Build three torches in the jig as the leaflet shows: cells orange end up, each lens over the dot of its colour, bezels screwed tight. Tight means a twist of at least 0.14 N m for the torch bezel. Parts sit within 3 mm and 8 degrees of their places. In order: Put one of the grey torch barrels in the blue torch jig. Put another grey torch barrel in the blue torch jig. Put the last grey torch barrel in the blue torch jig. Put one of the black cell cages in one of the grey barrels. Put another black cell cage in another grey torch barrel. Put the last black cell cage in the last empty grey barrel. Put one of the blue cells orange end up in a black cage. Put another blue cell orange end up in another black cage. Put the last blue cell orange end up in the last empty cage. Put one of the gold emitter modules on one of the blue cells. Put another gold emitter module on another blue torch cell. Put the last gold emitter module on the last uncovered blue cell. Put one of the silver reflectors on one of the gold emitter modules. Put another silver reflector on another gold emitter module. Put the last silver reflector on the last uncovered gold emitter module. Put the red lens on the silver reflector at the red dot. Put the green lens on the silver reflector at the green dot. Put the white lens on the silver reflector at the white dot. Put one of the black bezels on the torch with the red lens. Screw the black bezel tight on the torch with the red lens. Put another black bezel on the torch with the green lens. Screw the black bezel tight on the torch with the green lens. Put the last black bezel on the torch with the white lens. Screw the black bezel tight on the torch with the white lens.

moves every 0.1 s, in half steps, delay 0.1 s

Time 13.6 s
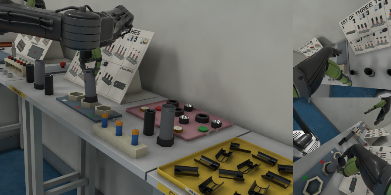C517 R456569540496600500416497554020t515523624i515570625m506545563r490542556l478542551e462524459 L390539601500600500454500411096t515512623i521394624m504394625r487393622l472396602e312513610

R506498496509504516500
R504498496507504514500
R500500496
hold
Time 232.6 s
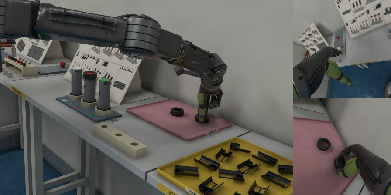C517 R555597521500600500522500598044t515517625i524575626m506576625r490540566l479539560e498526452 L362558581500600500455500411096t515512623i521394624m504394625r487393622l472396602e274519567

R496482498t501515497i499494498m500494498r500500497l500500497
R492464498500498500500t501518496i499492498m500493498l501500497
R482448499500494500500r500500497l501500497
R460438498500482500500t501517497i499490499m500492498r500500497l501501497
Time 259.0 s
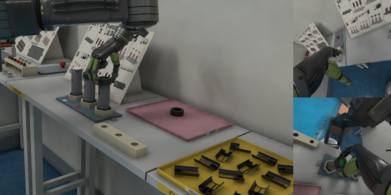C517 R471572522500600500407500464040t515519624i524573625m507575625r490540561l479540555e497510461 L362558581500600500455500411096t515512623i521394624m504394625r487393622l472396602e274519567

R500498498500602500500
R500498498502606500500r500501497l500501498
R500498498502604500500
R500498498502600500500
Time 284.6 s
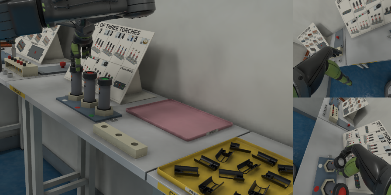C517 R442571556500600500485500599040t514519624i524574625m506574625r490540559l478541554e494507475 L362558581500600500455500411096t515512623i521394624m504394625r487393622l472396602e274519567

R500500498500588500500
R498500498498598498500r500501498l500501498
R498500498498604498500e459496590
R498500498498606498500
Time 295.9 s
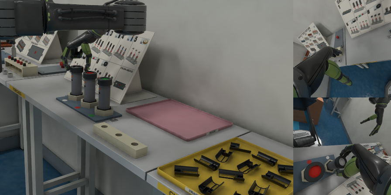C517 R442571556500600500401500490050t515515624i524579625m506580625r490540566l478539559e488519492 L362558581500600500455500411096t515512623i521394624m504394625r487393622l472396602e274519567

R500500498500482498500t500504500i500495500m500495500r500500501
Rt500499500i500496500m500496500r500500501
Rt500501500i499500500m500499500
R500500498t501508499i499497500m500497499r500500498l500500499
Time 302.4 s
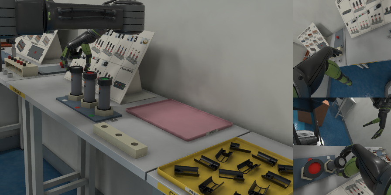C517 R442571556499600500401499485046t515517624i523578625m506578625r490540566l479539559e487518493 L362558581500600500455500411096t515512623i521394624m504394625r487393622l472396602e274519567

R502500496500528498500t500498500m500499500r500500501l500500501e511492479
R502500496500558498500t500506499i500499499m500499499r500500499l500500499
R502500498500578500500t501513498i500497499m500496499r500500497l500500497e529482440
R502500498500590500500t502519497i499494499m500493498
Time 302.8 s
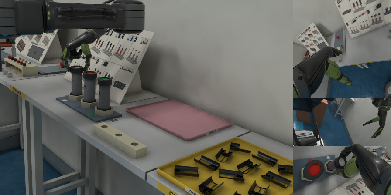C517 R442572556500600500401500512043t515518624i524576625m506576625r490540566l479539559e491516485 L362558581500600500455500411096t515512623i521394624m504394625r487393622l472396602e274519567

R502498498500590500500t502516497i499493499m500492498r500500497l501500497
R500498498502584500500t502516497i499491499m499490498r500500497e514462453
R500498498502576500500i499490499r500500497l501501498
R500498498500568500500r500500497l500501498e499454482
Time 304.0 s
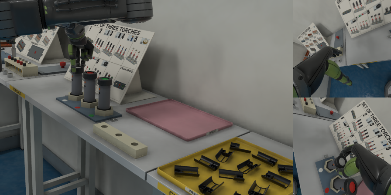C517 R442572556499600500533500595041t516520624i524576625m506576625r490541557l478541552e491508485 L362558581500600500455500411096t515512623i521394624m504394625r487393622l472396602e274519567

R500500498498586500500r500502499
R500500498498572500500e459500564
R502500498498542498500
hold
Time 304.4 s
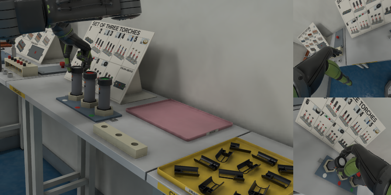C517 R442572556500600500580500559041t516520624i524575625m506576625r490543556l478542551e483508498 L362558581500600500455500411096t515512623i521394624m504394625r487393622l472396602e274519567

hold
hold
R500500496500510500500t501519496i498490498m500490498
R500502498500522500500t501522495i498489498m500489497
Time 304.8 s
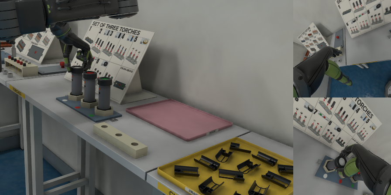C517 R442572556500600500581500558041t516520624i524575625m506576625r490543556l478542551e482508499 L362558581500600500455500411096t515512623i521394624m504394625r487393622l472396602e274519567

R500502498500526500500
R502502496500526500500
R502502496500526500500
R502502496500528500500e483488519
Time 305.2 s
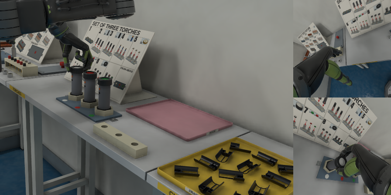C517 R442572556500600500591500541041t515520624i523575625m506575625r490543556l478542551e480509503 L362558581500600500455500411096t515512623i521394624m504394625r487393622l472396602e274519567

R502502498500528500500e479474519
R502502496498526500500e479472517
R502502496498526500500e477472517
R502502496500528500500t504522495i499489498e477476517
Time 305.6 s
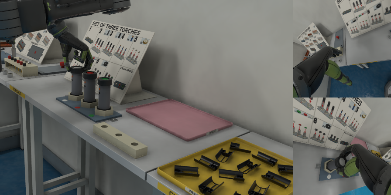C517 R442572556500600500598500520041t513520624i523575625m507576625r490543556l478542551e475503507 L362558581500600500455500411096t515512623i521394624m504394625r487393622l472396602e274519567

R502502496500528500500e479478515
R504502496500526500500
R502502494500520500500t506522495m499488497e488494509
R502502494498514500500
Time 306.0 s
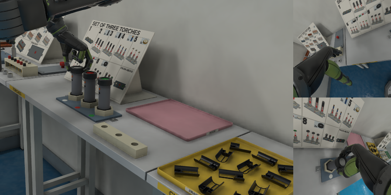C517 R442572556500600501600500504040t512520624i524574625m507576625r490543556l478542551e471500509 L362558581500600500455500411096t515512623i521394624m504394625r487393622l472396602e274519567

R502502496498510500500t508522495e490494507
R502502496500510500500
R502502494500510500500e492492504
R502502494500510500500e490490505
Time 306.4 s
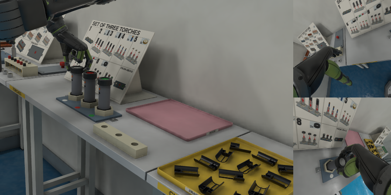C517 R442572556500600500600500497040t514520624i524575625m507576625r490543556l478542551e470498510 L362558581500600500455500411096t515512623i521394624m504394625r487393622l472396602e274519567

R502502496500510500500
R502502496500512500500
R502502496498512500500
R502502496498510502500t508523495i497490498
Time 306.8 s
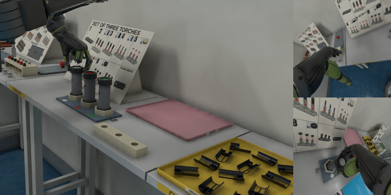C517 R442572556501600500599499489040t514520624i524574625m507576625r490543556l478542551e468498511 L362558581500600500455500411096t515512623i521394624m504394625r487393622l472396602e274519567

R502502496500510502500
R502502494500510500500
R502502494500510500500
R502498498500498500500
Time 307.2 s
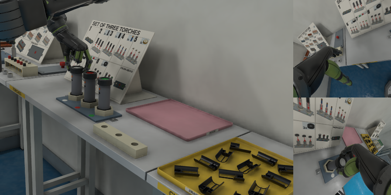C517 R442572556500600500599500484040t514520624i524574625m507576625r490543556l478542551e468498511 L362558581500600500455500411096t515512623i521394624m504394625r487393622l472396602e274519567

hold
hold
hold
hold
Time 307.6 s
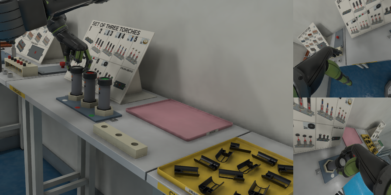C517 R442572556500600500599500486042t515518625i524574625m507576626r490543556l478542551e468498511 L362558581500600500455500411096t515512623i521394624m504394625r487393622l472396602e274519567

Rt505516497i499493499m500492498
Rt501505500i500498500m500497500
Rt500499500i500501500m500501500
Rt500497500i500504500m500503500
Rt500494500i500506500m500506500
Rt500493500i500508500m500507500r500500503l500498504
Rt500495500i500504500m500503500r500499504l500499503
Rr500498507l501498506
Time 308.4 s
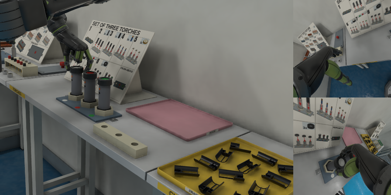C517 R442572556500600500599500486055t515512625i524581625m507582625r490543558l478540553e468498511 L362558581500600500455500411096t515512623i521394624m504394625r487393622l472396602e274519567

R500494498r500499504l501499504
R500482496r500500503l501499504e494476496
R502466496r500500502e491458490
R510452491t500501500r500500502l500500502e501460482
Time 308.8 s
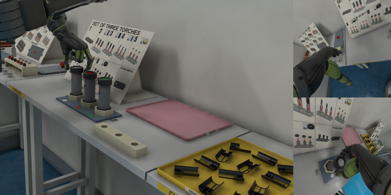C517 R442569556500600500599500486056t515511625i524582625m507582625r490542563l479539558e467494510 L362558581500600500455500411096t515512623i521394624m504394625r487393622l472396602e274519567

R519444483500496500500e514464469
R540450468500490500500r500499501e535468450
R562460455500486500500r500499501e553476431
R577474444500480500500e566488412
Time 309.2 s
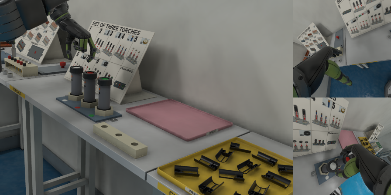C517 R448559551500600500600500491055t515512625i524582625m507582625r490541565l479539560e474487499 L362558581501600500455500411096t515512623i521394624m504394625r487393622l472396602e274519567

R583484438500474500500e569498398
R585490438500474500500e564508391
R585494438500474500500e560518381
R585496436500472500500e553534371
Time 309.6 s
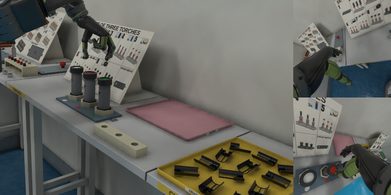C517 R467556538500600500600500510055t515512625i524582625m507582625r490540566l479539560e489488474 L362558581500600500454500411096t515512623i521394624m504394625r487393622l472396602e274519567

R583494436500472500500e545548363
R585494438500474500500e531556364
R585494438500474498500
R583494438500474498500
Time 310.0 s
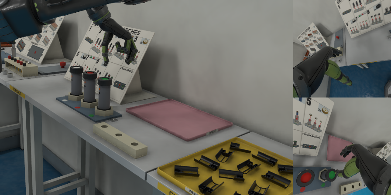C517 R488555522499600500595501533055t515512625i524582625m507582625r490540566l479539560e496500444 L362558581500600500455501411096t515512623i521394624m504394625r487393622l472396602e274519567

R583494438500474498500
R585494436500472498500
R585494436500472500500
R583496438500474500500
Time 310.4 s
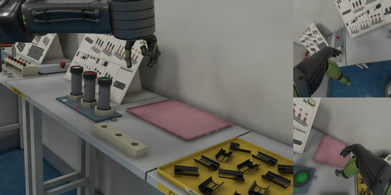C517 R504554510499600500587501549055t515512625i524582625m507582625r490540566l479539560e491518420 L362558581500600500455500411096t515512623i521394624m504394625r487393622l472396602e274519567

R581500440500476498500e467566442
R571508446500484498500
R558514457500490498500
R537518472
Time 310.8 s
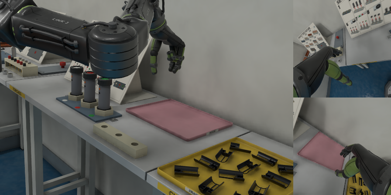C517 R521556497499600500579501562055t515512625i524582625m507582625r490540566l479539560e485529410 L362558581500600500455500411096t515512623i521394624m504394625r487393622l472396602e274519567

R515518487
R504510496
hold
hold
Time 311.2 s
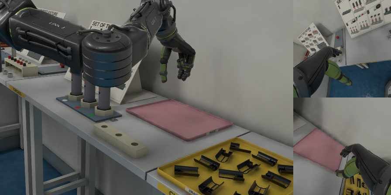C517 R525559494500600500578500563055t515512625i524582625m507582625r490540566l479539560e484531409 L362558581500600500455500411096t515512623i521394624m504394625r487393622l472396602e274519567

hold
hold
hold
R496496504
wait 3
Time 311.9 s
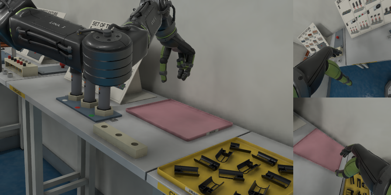C517 R524559495500600500578500563055t515512625i524582625m507582625r490540566l479539560e484530409 L362558581500600500455500411096t515512623i521394624m504394625r487393622l472396602e274519567

hold
R498498500
hold
hold
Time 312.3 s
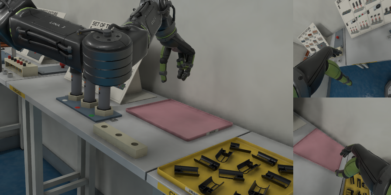C517 R524559495500600500578500562055t515512625i524582625m507582625r490540566l479539560e484530409 L362558581500600500455500411096t515512623i521394624m504394625r487393622l472396602e274519567

hold
hold
hold
hold
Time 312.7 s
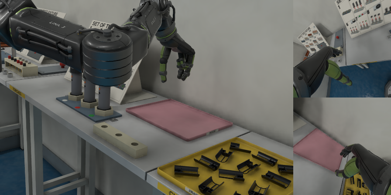C517 R524559495500600500578500563055t515512625i524582625m507582625r490540566l479539560e484530409 L362558581500600500455500411096t515512623i521394624m504394625r487393622l472396602e274519567

done
